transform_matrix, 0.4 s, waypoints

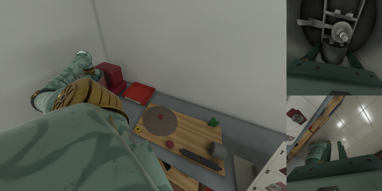R 498 -361 145, 0 0 -100, 10 -100 0, 22. L 50 715 159, 0 0 -100, 82 57 0, 84. Base. Head 64 43. Camera 110 75 599, 32 66 -68, 90 -44 0
right matrix: 0.995 0.095 -0.002 0.498 0.095 -0.995 -0.003 -0.361 -0.002 0.003 -1.000 0.145; gripper: 0.022
left matrix: -0.566 0.824 -0.003 0.050 0.824 0.566 -0.003 0.715 -0.001 -0.004 -1.000 0.159; gripper: 0.084
base: 0.000 0.000 0.000
head: 1.119 0.752

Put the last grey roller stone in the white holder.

right matrix: 0.995 0.095 -0.003 0.498 0.095 -0.995 -0.002 -0.361 -0.003 0.002 -1.000 0.145
left matrix: -0.566 0.824 -0.004 0.050 0.824 0.566 -0.003 0.712 -0.001 -0.005 -1.000 0.247
